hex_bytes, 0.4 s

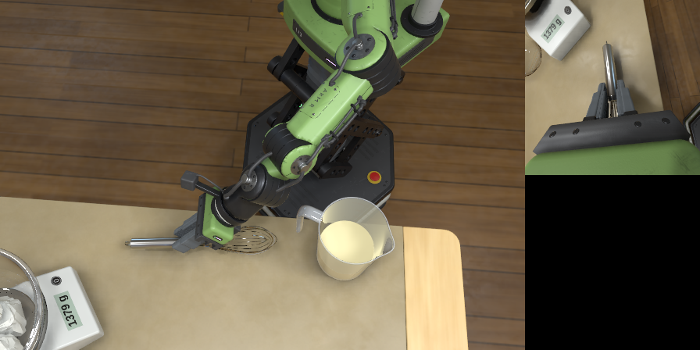R -152 961 317, -69 71 -18, 1 26 97, 19. Camera 1002, 0 91 42, 100 0 0

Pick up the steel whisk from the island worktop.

7D79187D571785A8FFFFF
